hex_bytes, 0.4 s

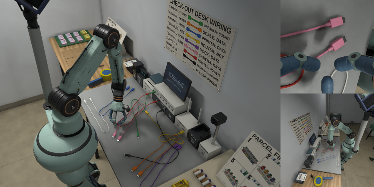R -151 1066 998, -10 87 -49, -93 -25 -26, 24, tips 0 -20 133, 17 10 133, -18 10 133. Base. Camera 1112, 0 63 77, 100 0 0

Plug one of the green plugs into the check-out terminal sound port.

89A83291D7A97CD8ADD4D800800800800800800800800800800800800
